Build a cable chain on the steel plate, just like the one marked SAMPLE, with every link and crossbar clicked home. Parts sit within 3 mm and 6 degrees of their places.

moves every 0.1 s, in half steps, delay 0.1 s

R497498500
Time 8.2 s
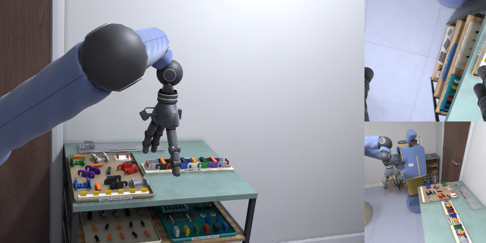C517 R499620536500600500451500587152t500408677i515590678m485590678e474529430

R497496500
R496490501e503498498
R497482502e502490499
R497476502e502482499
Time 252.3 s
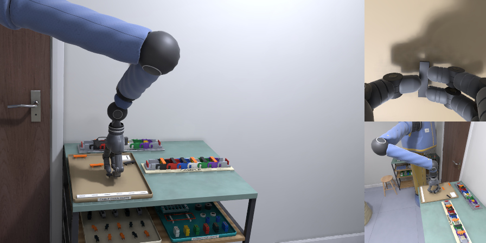C517 R451674620498600505454495589006t500483659i515512661m485512660e489538527

R495450519500490500500
R492466542500480500500
R491482570497466500500
R488492597497456500500
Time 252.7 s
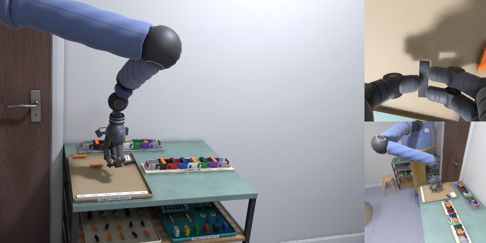C517 R450666625498600505445495584006t500483659i515512661m485512660e490534530

R485494619499446498500
R481494630500440500500e496510629
R479494634502438499500e491502633
R480494631502438499500
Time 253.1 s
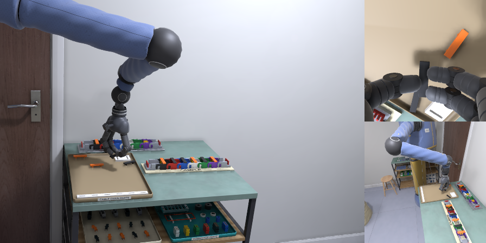C517 R448666651496600503417495556006t500483659i515512661m485512660e490537553

R480496631502438499500
R481498630500438497500
R482498632500440497500
R484500631502440499500e457494628
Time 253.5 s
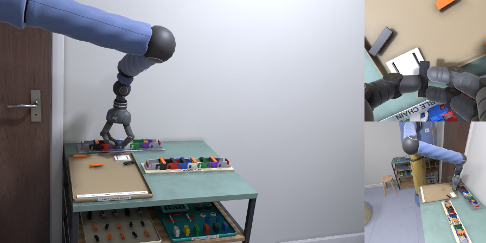C517 R444666678495600501401495513006t500483659i515512661m485512660e485538582

R484498621502444499500
R482494602502452499500
R483500573502466499500
R490508546502478499500
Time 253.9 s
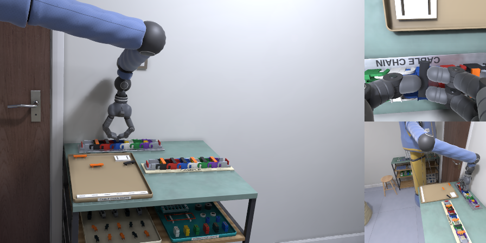C517 R441666702495600499403495475006t500483659i515512661m485512660e476537607

R494510522502488499500
hold
hold
hold
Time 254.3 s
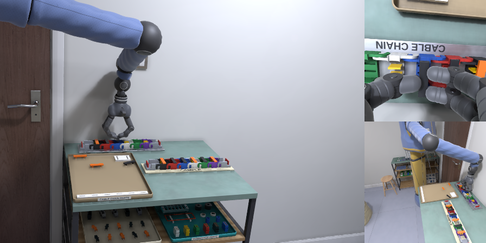C517 R440668707495600499405495468006t500483659i515512661m485512660e472537613

hold
R498504497514502502500
R499510496524502505500
R501510492520502503500
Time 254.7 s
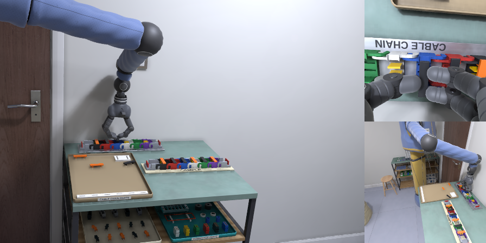C517 R440669707495600504405496469006t500483659i515512661m485512660e474538611

R496506495
R494502499
R497500500
R499498498
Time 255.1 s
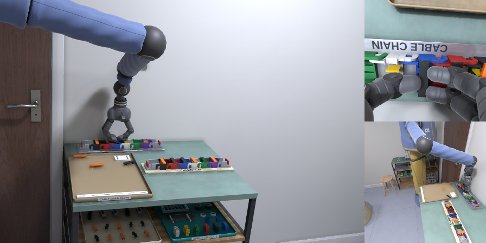C517 R440671706494599511405497469006t500483659i515512661m485512660e476540604

R499498496
R498500497493500498500
R496502501485500497500
R494504505485500497500
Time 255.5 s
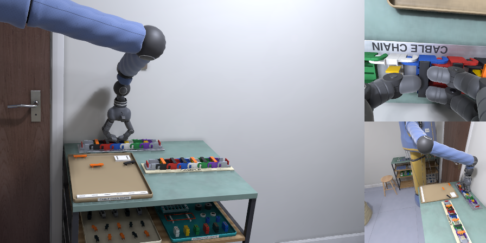C517 R440671706494600508405497469006t500483659i515512661m485512660e476540605

R496502505489500496500
R497504502
R497506500
R496508498
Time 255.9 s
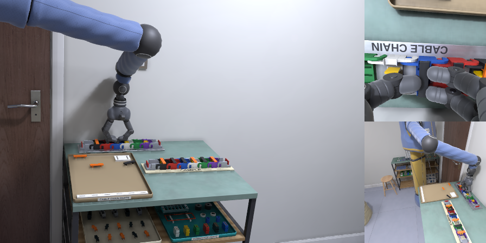C517 R440672706496600501405497469006t500483659i515512661m485512660e472540612

R496510498
R497512500
R497514500
hold
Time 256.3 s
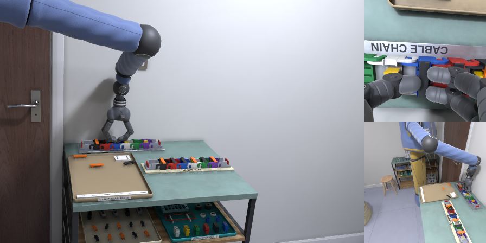C517 R440673706497600501405497469007t500483658i515512660m485512660e472540612

hold
R497506500t500503499i500497499m500497499
R497502500t500500501i500499500m500499500
R497500500t500498500i500501500m500502500
R497498500t500497500i500503500m500503500
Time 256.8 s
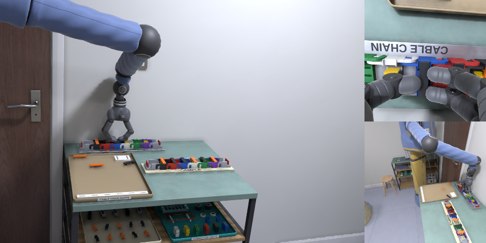C517 R440673706497600501405497469007t500482658i515512659m485512660e472540612

R497492500t500495500i500505500m500505500
R496486498t500493500i500510501m500511501
R494478489500492500500t500496500i500509501m500509500e506484495
R492476476500482500500i500505501m500505500e510478493
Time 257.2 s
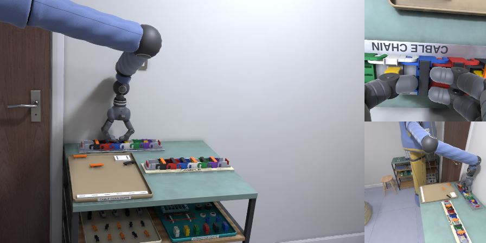C517 R440672707496600501405497469018t500477659i515517659m485517660e472540612

R490482454500466500500i500502500
R487490434500450500500
R486496413497434500500t500501500
R484498399497422500500
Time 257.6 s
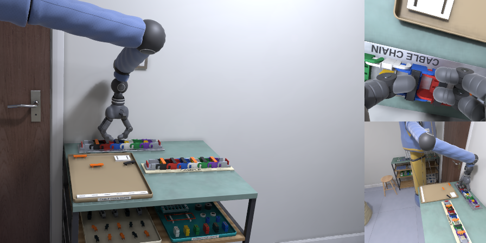C517 R439669698497600501415497448025t500475659i515522660m485522660e476535607

R480498392498418501500
R477498391498418501500e526474448
R476498393497418500500
R476496393497418500500
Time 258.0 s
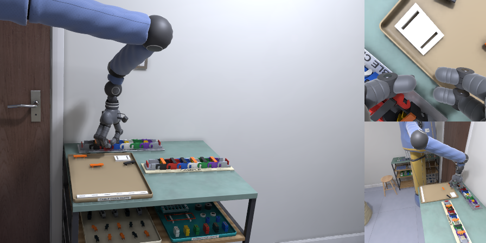C517 R435669676497600498457497410024t500476658i515522660m485522660e482530595

R476496395497420500500
R479498400497424500500
R482500418497436500500e514486462
R487502437497452500500
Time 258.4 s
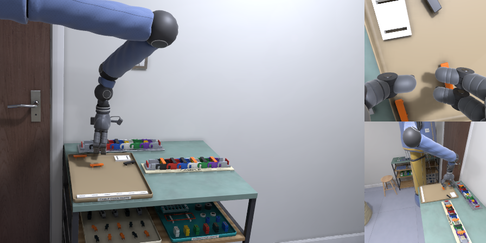C517 R431669654500600496514496401024t500476658i515523660m485522660e486526584

R491510462499470498500
R493518480500484500500
R495514494
hold
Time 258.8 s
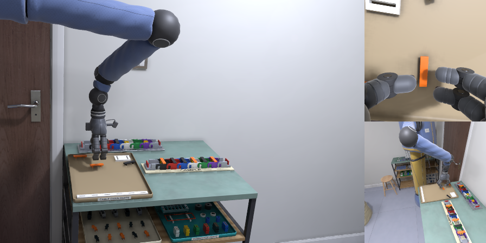C517 R429671645502600496539496408024t500476658i515523660m485522660e487525580

hold
hold
R498508501
R500522503
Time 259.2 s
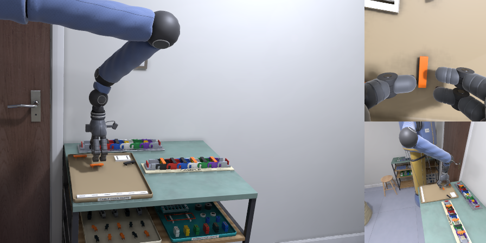C517 R429672645501600496539496408024t500476658i515523660m485522660e487526580

R498530501
R497526500
R497514500
hold
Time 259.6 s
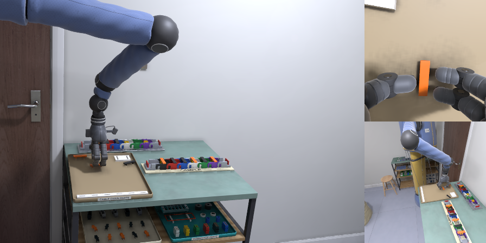C517 R429678645501600496539496408024t500476658i515523660m485522660e487529582

R497498500
hold
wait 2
Rt500505500i500495500m500495500
hold
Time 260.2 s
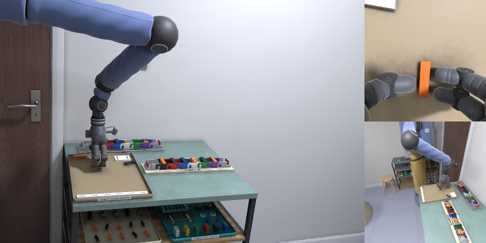C517 R429678645501600496539496408024t500476658i515523660m485522660e486530582

Rt500504500i500495500m500495500
Rt500503500i500495500m500495500
Rt500503500i500495500m500495500
Rt500503500i500495500m500495500
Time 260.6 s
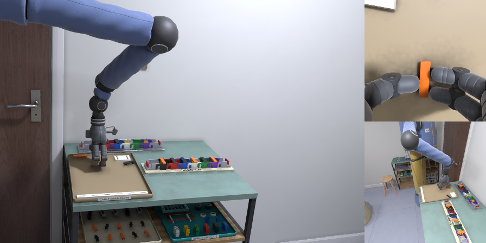C517 R429678645501600496539496408013t500481659i515517660m485517660e486530582

Rt500504500i500495500m500495500
Rt500504500i500495500m500495500
Rt500500499i500499499m500499499
Rt500502497i500498498m500498498
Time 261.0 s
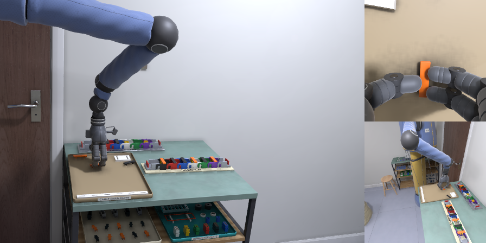C517 R429678645501600496539496408006t500484660i515513661m485513661e486530582

Rt500504496i500497497m500497497
Rt500505497
R497494500t500506497i500496498m500496498
R497488500
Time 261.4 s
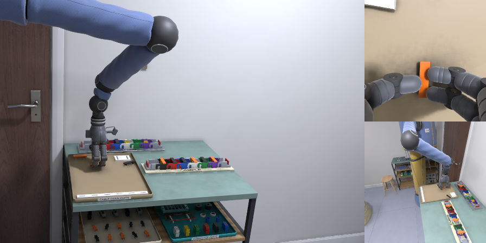C517 R429678645501600496539496408007t500483659i515512660m485512660e486530582

R499480498
R500472500
R500460503500502500500e504476495
R500446507500504500500e503466498
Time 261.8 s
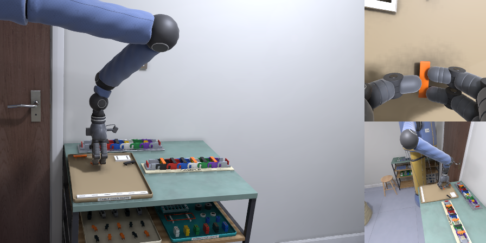C517 R430675645502600496539496408007t500483659i515512660m485512660e487528580

R505448524497516500500
R514466545497532500500
R522484569500548500500
R531494590500564500500
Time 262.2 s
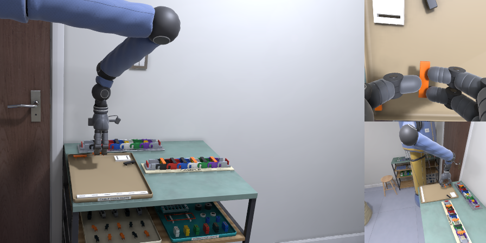C517 R431666650501600496528496404007t500483659i515512660m485512660e487523582

R534496605500576500500
R535496612500582500500e478518560
R538496612502582499500e476520558
R537496610502582499500e475524557
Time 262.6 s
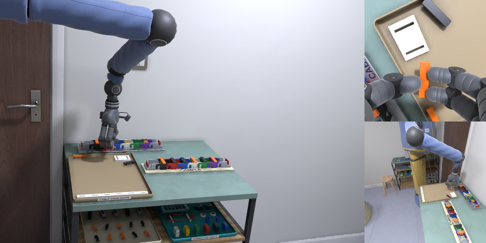C517 R439666671498600495476495403007t500483659i515512660m485512660e484526592

R536498606502582499500e472528559
R534500607502582499500
R532500601500576497500
R526500591500566497500
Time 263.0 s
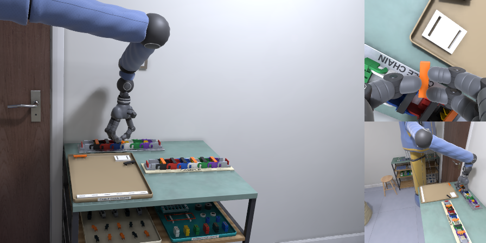C517 R447666694495600497425494434007t500483659i515512660m485512660e478530605

R518504569503548498500
R510510543503530498500
R505510519503516498500
R499504506502506499500
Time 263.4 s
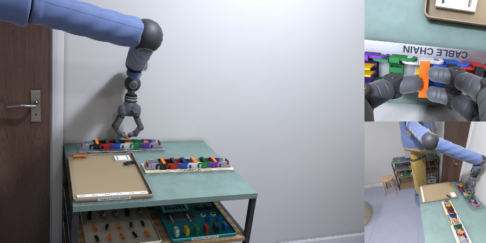C517 R452667709495600498406495466007t500483659i515512660m485512660e472536614

hold
R497498500
hold
R496500498507500500500
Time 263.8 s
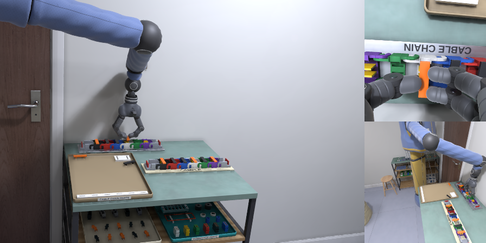C517 R452668710495600499405495468007t500483659i515513660m485512660e472536614

R495502496517500502500
R496506495518500504500
R498506497
R494506499
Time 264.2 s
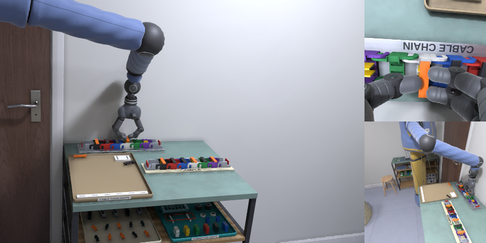C517 R452670710494600507405497468007t500483659i515513660m485512660e475538607

R496502498
hold
R499496496
R498496497497500500500
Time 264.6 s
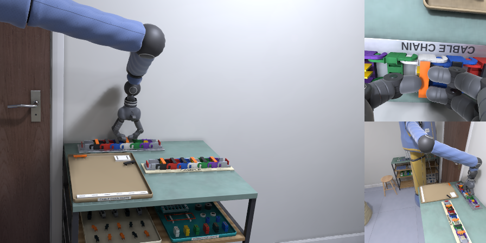C517 R451671710494599508405497468007t500483659i515513660m485512660e476539606

R497498500489500496500
R495502504485500494500
R494504505488500494500
R495506504493500498500
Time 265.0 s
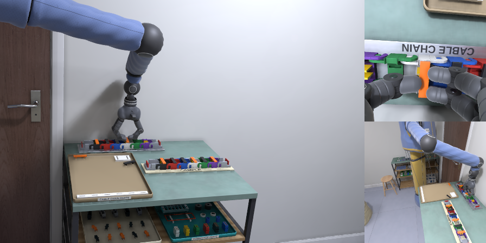C517 R452671710496600503405497468007t500483659i515513660m485512660e473538611

R496506501
R497506500
R496508498
R494508499
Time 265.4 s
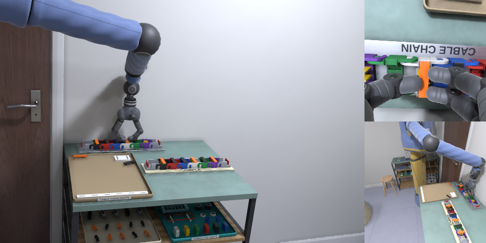C517 R452672710496600500405496468007t500483659i515513660m485513660e471539614

R494510499
R497512500
hold
hold
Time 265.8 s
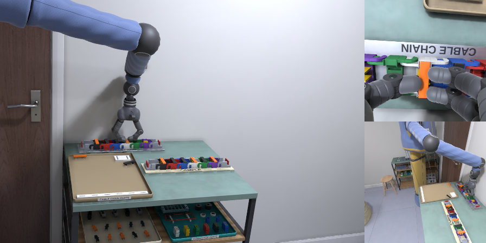C517 R452673710497600500405497468007t500483658i515513659m485513660e471539615

R496506498t500503499i500498499m500498499
R496502498t500500501i500499500m500499500
R496500498t500498500i500501500m500501500
R496498498t500497500i500503500m500503500
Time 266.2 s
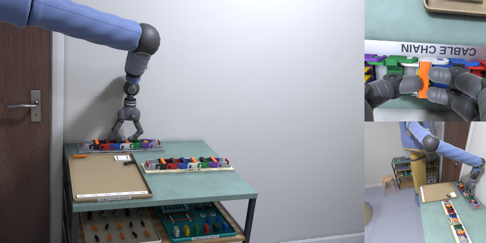C517 R452673710496600500405497468007t500483658i515513659m485513659e471539615

R494492499t500495500i500505500m500505500
R496486498t500494500i500510501m500510501e499490506
R498480491499506498500t500496500
R503476480499514498500
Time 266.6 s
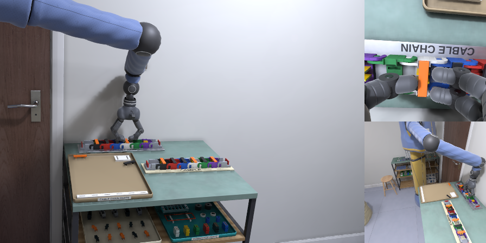C517 R451672710497600499405497469020t500477658i515520659m485520660e471538615

R506480458500526500500
R511486436501538502500
R518494411501554502500
R521498396500566500500
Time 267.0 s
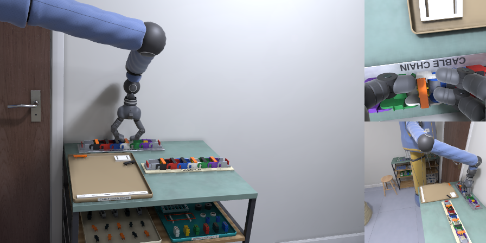C517 R454668700497600501401497490024t500476658i515523660m485523660e476537606

R521500386498574501500
R518496388500574503500e535506385
R517496391500570503500
R516496402500564503500
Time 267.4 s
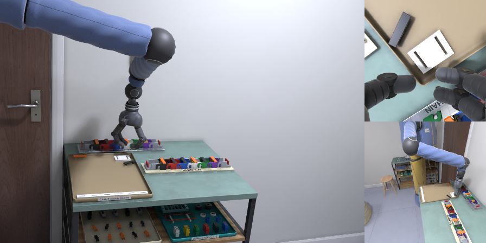C517 R458668677497600503409496542024t500476658i515523660m485523660e485540582

R512504417498554501500
R510510437500540500500
R503512465500522500500
R501514482498510501500
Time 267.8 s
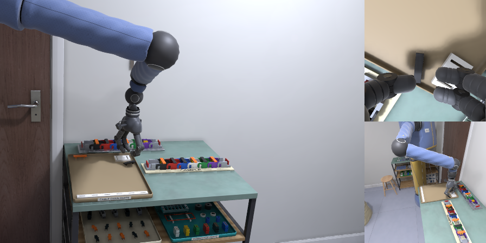C517 R461670661497600504430495571024t500476658i515523660m485523660e488541563

R499508496498504501500
hold
R497498500
hold
hold
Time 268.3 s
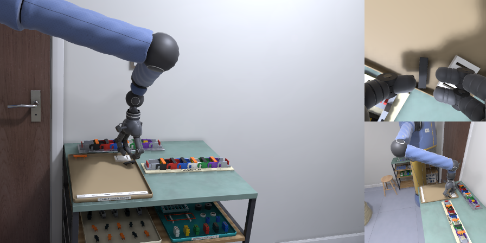C517 R462672660497600503432496573024t500476658i515523660m485523660e488542561

hold
R498510497
R496522495
R496528495502502499500
R498524497
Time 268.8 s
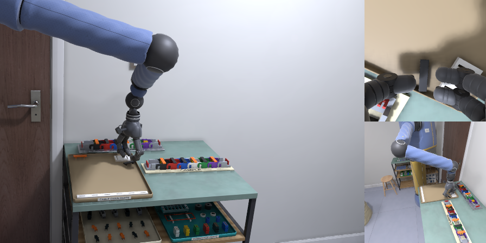C517 R461674660497600503431496573024t500476658i515523660m485523660e488543562

R498514497
R496502498500500500500
hold
hold
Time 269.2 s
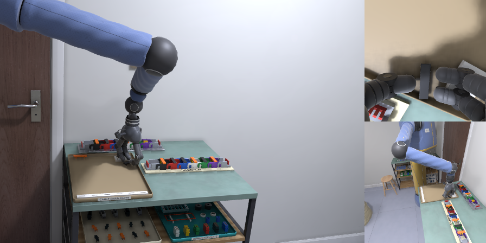C517 R461678659497600504432495573024t500476658i515523660m485523660e487545561

Rt500506500i500496500m500496500
Rt500507500i500495500m500495500
Rm500495500
Rt500503500i500495500m500495500
Rt500502500i500495500m500495500
